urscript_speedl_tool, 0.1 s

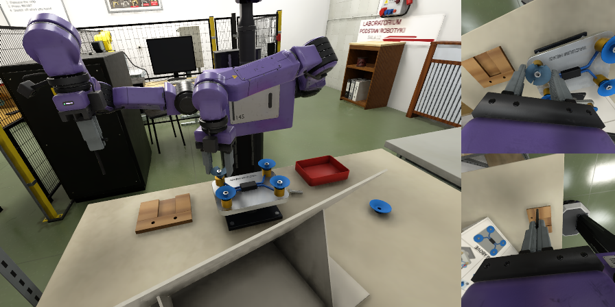R -326 206 447, 0 100 0, -26 0 97, 5. L -54 330 497, 0 100 0, 96 0 -29, 49. Camera 1254, -3 49 87, 100 7 0

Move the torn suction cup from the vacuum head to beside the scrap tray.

speedl(in_tool([0.000, 0.000, 0.000, 0.00, 0.00, 0.00]), a=5) # right
rq_move(255) # right
speedl(in_tool([0.037, 0.013, -0.131, 0.00, 0.00, 0.00]), a=5) # left
rq_move(135) # left
